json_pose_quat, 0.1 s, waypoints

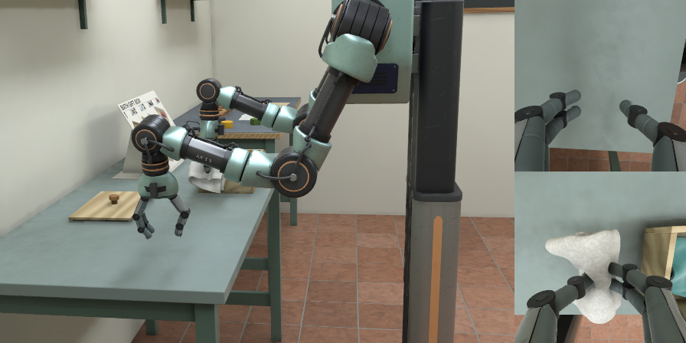R 510 -315 109, 4 3 -100, 0 -100 -3, 15, tips 0 -15 144, 12 17 145, -12 17 145. L 512 198 85, -1 -17 -98, -100 -1 1, 50, tips 0 34 146, 12 -33 147, -12 -33 147. Base. Camera 110 1551 563, 13 -96 -24, -99 -13 -2
{"right": {"position": [0.510, -0.315, 0.109], "rotation": [0.017, -1.000, 0.003, -0.021], "gripper": 0.015, "thumb": [0.000, -0.015, 0.144], "index": [0.012, 0.017, 0.145], "middle": [-0.012, 0.017, 0.145]}, "left": {"position": [0.512, 0.198, 0.085], "rotation": [0.064, 0.709, -0.700, 0.059], "gripper": 0.050, "thumb": [0.000, 0.034, 0.146], "index": [0.012, -0.033, 0.147], "middle": [-0.012, -0.033, 0.147]}, "base": [0.000, 0.000, 0.000]}

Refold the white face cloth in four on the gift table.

{"right": {"position": [0.506, -0.320, 0.134], "rotation": [0.027, -0.999, 0.002, -0.040], "gripper": 0.000, "thumb": [0.000, 0.002, 0.136], "index": [0.012, 0.003, 0.140], "middle": [-0.012, 0.005, 0.141]}, "left": {"position": [0.512, 0.197, 0.085], "rotation": [0.067, 0.709, -0.699, 0.062], "gripper": 0.051, "thumb": [0.000, 0.035, 0.146], "index": [0.012, -0.032, 0.147]}}
